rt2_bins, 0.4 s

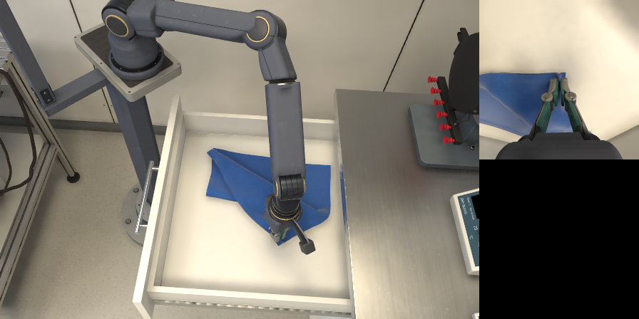R 608 19 785, 0 0 -100, -17 -99 0, 4. Camera 843 -337 1725, -40 38 -83, 66 75 2

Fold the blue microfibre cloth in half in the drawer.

0 124 143 168 139 113 118 255
